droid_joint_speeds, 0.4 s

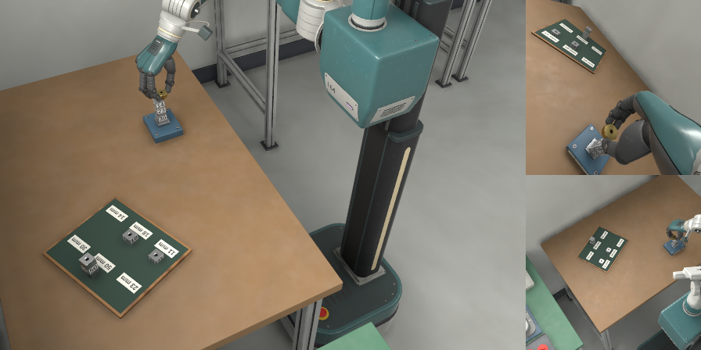R joints 95 89 -90 128 -101 60 -156, 442 -274 143, 0 0 -100, 95 32 0, 21, tips 15 27 124, 24 63 125, 6 63 125, -10 42 56, -22 41 51. Torso joints 672. Base. Camera 720 776 975, -33 -60 -73, -89 47 1

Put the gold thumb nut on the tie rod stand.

[-0.04, 0.09, 0.01, -0.15, 0.18, -0.07, -0.38, 0.94, 0.000, 0.000, 0.000, 0.000, 0.000, 0.000, 0.000, 0.000, 0.000, 0.000, 0.000, 0.000, 0.000, 0.000, 0.000, 0.000, 0.000, 0.000, 0.000]
